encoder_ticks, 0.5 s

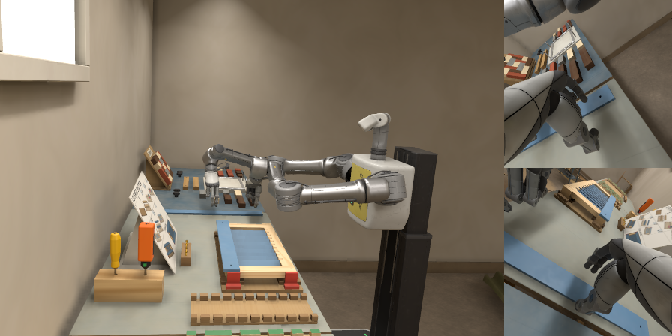R joints 64 51 -35 60 104 -95 -70, 726 -351 903, 0 1 -100, -1 100 1, 64, tips 12 11 134, 25 91 136, 6 91 135, -11 44 71. L joints 83 8 -66 89 75 -62 9, 530 -283 913, 0 1 -100, -6 100 1, 37, tips 13 -14 127, 16 -88 128, 7 -47 80, -11 -43 71. Torso joints 627. Base. Camera 845 1733 1475, -14 -97 -18, -99 13 6
2777,2626,1647,2730,3226,971,1254,64,12,11,134,25,91,136,6,91,135,-11,44,71,2989,2141,1302,3063,2897,1342,2151,37,13,-14,127,16,-88,128,7,-47,80,-11,-43,71,627,0,0,2048

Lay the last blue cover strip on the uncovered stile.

2776,2620,1644,2722,3222,970,1245,64,12,10,134,25,91,136,6,90,135,-11,44,71,3028,2028,1256,2885,2926,1419,2092,37,13,-14,127,16,-88,129,7,-47,80,-11,-44,72,626,0,0,2048
